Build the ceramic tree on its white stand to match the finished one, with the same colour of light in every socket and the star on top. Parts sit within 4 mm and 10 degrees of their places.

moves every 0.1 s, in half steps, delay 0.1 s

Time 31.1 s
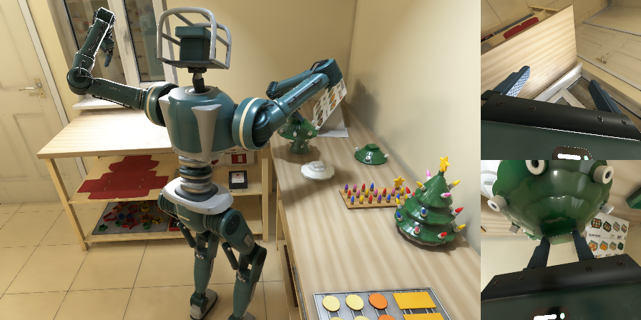C531 R566656602556577531452500588043e576582532 L336577625448576540436435540110e347584549

R534526443500520500500e515508473
R545536423500528500500e527526461
R548540414500532500500e538548451
R551546410500532500500e542566442
R551546413500532498500e534558443
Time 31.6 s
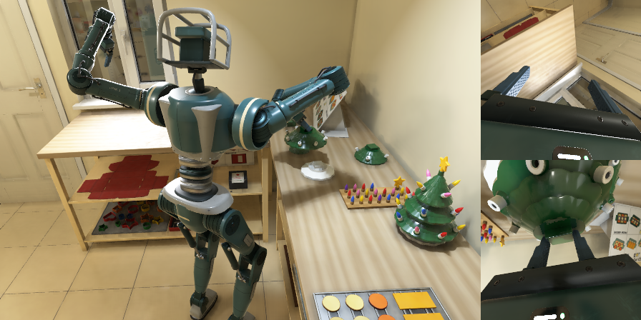C531 R575663587560577519470499596043e582588523 L336577625448576540436435540110e347584549

R545542423500528498500e523544449
R533538437500524500500e520544452
R518532462500514500500
R505528485500506500500
R500514498
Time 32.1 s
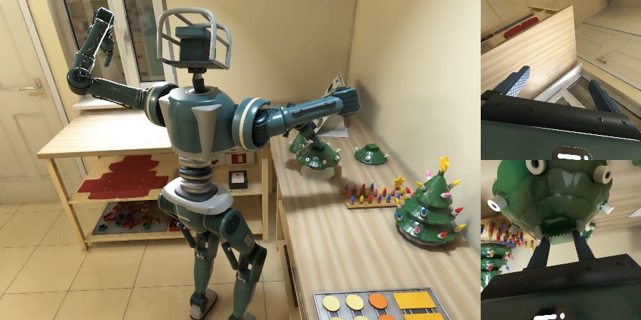C531 R585675569563577505493499600043e589602511 L336577625448576540436435540110e347584549

hold
hold
hold
R500506498
R499516496
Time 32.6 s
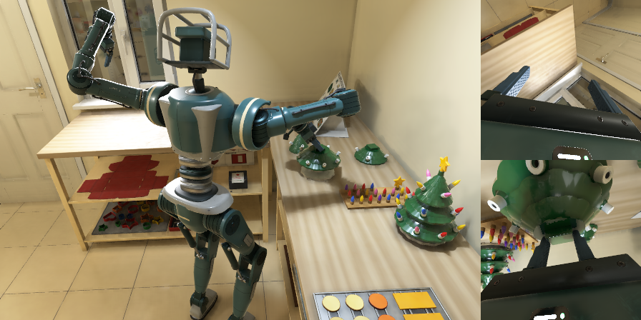C531 R585677569563577505494499600043e589603511 L336577625448576540436435540110e347584549

R499520496
R500516500
R500514500
R500512500
R498510500
